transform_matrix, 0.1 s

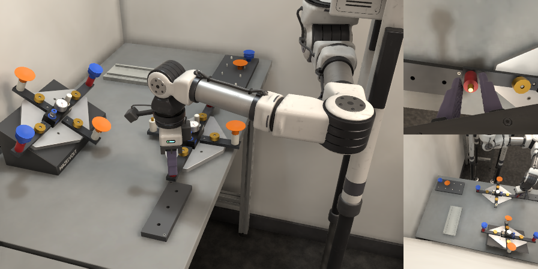R 535 313 910, 0 0 -100, 38 -93 0, 26. Base. Camera 214 1105 1573, 25 -79 -56, -96 -29 -1
matrix: 0.927 0.375 -0.003 0.535 0.375 -0.927 -0.002 0.313 -0.003 0.001 -1.000 0.910; gripper: 0.026
base: 0.000 0.000 0.000

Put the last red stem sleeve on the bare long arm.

matrix: 0.927 0.376 -0.003 0.535 0.376 -0.927 -0.002 0.312 -0.004 0.001 -1.000 0.909; gripper: 0.030
